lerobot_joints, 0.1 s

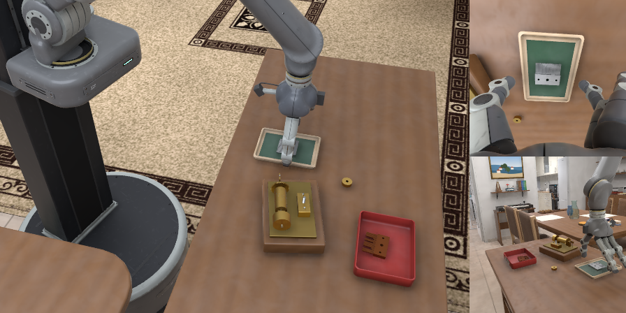R joints -8 42 18 100 -31 47 -85, 597 207 46, 0 0 -100, -31 95 0, 127, tips 0 -77 176, 30 125 157, 0 73 178, -30 124 157. Torso joints 730. Camera 977 -684 898, -38 61 -69, 85 53 0
{"j1.pos": -7.6, "j2.pos": 42.1, "j3.pos": 18.2, "j4.pos": 99.6, "j5.pos": -31.2, "j6.pos": 47.4, "j7.pos": -84.7, "grip.pos": 83, "thumb_x.pos": 0.0, "thumb_y.pos": -76.7, "thumb_z.pos": 176.1, "index_x.pos": 30.3, "index_y.pos": 124.8, "index_z.pos": 156.8, "middle_x.pos": 0.0, "middle_y.pos": 73.5, "middle_z.pos": 178.3, "ring_x.pos": -30.3, "ring_y.pos": 124.2, "ring_z.pos": 157.0, "t1.pos": 729.7}

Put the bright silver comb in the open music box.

{"j1.pos": -7.6, "j2.pos": 42.1, "j3.pos": 18.2, "j4.pos": 99.6, "j5.pos": -31.2, "j6.pos": 47.4, "j7.pos": -84.7, "grip.pos": 74, "thumb_x.pos": 0.0, "thumb_y.pos": -70.7, "thumb_z.pos": 176.1, "index_x.pos": 30.3, "index_y.pos": 124.7, "index_z.pos": 156.5, "middle_x.pos": 0.0, "middle_y.pos": 62.5, "middle_z.pos": 178.3, "ring_x.pos": -30.3, "ring_y.pos": 124.6, "ring_z.pos": 156.7, "t1.pos": 729.7}
